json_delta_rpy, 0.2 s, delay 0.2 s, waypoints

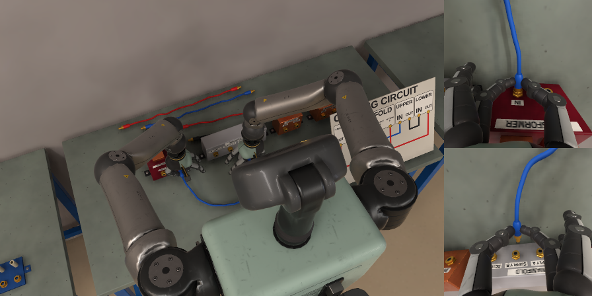R 552 -147 56, 9 -1 -100, 5 100 0, 6, tips 0 -14 144, 23 82 144, 0 10 146, -23 82 144. L 608 105 50, 9 0 -100, 1 100 0, 7, tips 0 14 144, 23 -78 145, 0 -11 146, -23 -77 145. Base. Camera -165 195 1372, 52 -17 -84, -37 -93 -4

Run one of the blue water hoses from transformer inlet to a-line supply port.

{"right": {"position": {"x": -0.6, "y": -0.2, "z": 0.2}, "rotation": {"roll": 0.0, "pitch": -0.2, "yaw": 0.2}, "grip": 0.00, "thumb": {"thumb_x": 0.0, "thumb_y": 20.3, "thumb_z": -10.2}, "index": {"index_x": 0.0, "index_y": -0.4, "index_z": 0.2}, "middle": {"middle_x": 0.0, "middle_y": -31.0, "middle_z": -19.2}, "ring": {"ring_x": 0.0, "ring_y": -0.4, "ring_z": 0.2}}, "left": {"position": {"x": -1.0, "y": -0.5, "z": -0.3}, "rotation": {"roll": 0.4, "pitch": 0.6, "yaw": -0.2}, "grip": 0.13, "thumb": {"thumb_x": 0.0, "thumb_y": 7.2, "thumb_z": 0.4}, "index": {"index_x": 0.0, "index_y": -2.0, "index_z": -1.0}, "middle": {"middle_x": 0.0, "middle_y": -7.2, "middle_z": 0.5}, "ring": {"ring_x": 0.0, "ring_y": -2.0, "ring_z": -1.0}}, "base": {"forward": 0.0, "left": -0.4, "turn_left": 0.0}}
